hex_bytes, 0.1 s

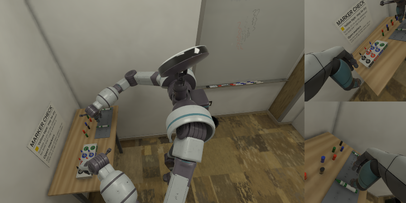R -553 1143 991, 0 100 0, -11 0 99, 30, tips 22 33 153, 34 83 155, 10 84 155. L -417 1011 439, 0 100 0, 96 0 -29, 40, tips 21 -28 153, 34 -88 154, 9 -88 154. Base. Camera 2056, -3 69 72, 100 5 0

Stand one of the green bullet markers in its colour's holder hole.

8087C48B87FE806823C3D8028188008007E68007F37E6801800800800800800800AA1800800800800800800800800800800800800
